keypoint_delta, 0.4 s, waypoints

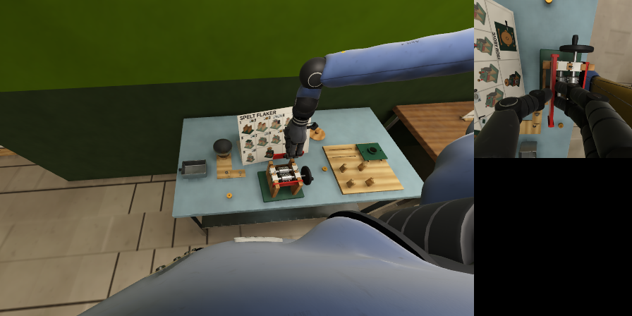R 238 664 460, 1 99 -10, 12 -10 -99, 1, tips 0 -12 176, 15 11 178, -15 12 178. Base. Camera 895, 0 84 54, 100 0 0

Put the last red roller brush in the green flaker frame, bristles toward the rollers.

R490524497500500495498501504t500508497i500491496m500493497 B500500500
